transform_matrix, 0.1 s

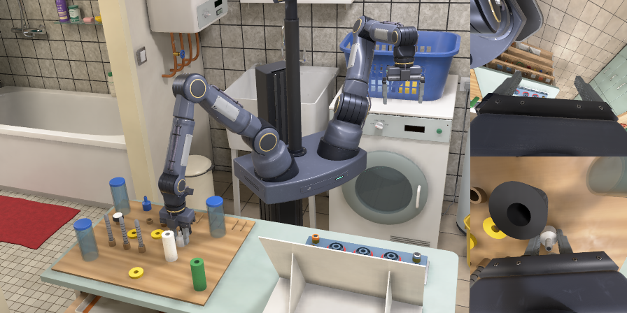R 142 -577 28, 0 0 -100, 76 65 0, 32. L 247 280 353, 17 -11 -98, 56 83 0, 110. Base. Camera 1595 -1024 1125, -80 37 -47, 46 89 -8
right matrix: -0.647 0.763 -0.001 0.142 0.763 0.647 0.002 -0.577 0.002 0.000 -1.000 0.028; gripper: 0.032
left matrix: -0.809 0.564 0.166 0.247 0.552 0.826 -0.112 0.280 -0.200 0.001 -0.980 0.353; gripper: 0.110
base: 0.000 0.000 0.000

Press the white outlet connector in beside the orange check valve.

right matrix: -0.646 0.763 0.000 0.142 0.763 0.646 0.000 -0.577 0.000 0.000 -1.000 0.028; gripper: 0.023
